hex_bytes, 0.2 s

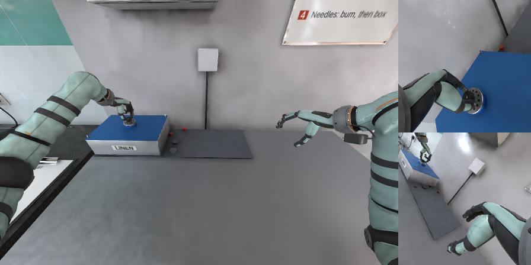R 279 259 328, -25 94 21, -39 -30 87, 62, tips 13 2 105, 18 77 105, 3 77 105. L -315 307 508, 0 100 0, -28 0 -96, 12, tips 14 -23 105, 12 -57 105, 6 -37 58. Base. Head 1 27. Camera 446, 0 61 79, 100 0 0

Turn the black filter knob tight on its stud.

8008008008008008003AD800800800800800800800800800800800800800800800FFF7D77FC7F38058137F3800800800800800800800800
